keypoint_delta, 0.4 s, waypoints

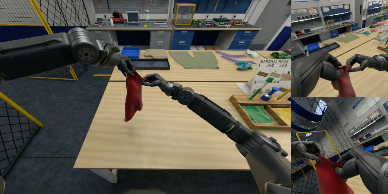R -12 306 402, -99 16 -6, -10 -29 95, 0, tips 13 37 102, 18 46 104, 3 47 104, -10 44 102, -23 46 92. L -55 253 385, 50 86 -9, -18 1 -98, 0, tips 14 -40 101, 18 -50 105, 3 -46 104, -11 -43 102, -23 -45 92. Base. Head 0 45. Camera 638, 0 71 70, 100 0 0

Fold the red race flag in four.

R507449487511547516512550517t501504499i500497499m500500501r500500500l500500500 L495494489541475515535475516t502489495i499512496m501503499r500500500l500500500 B500500500
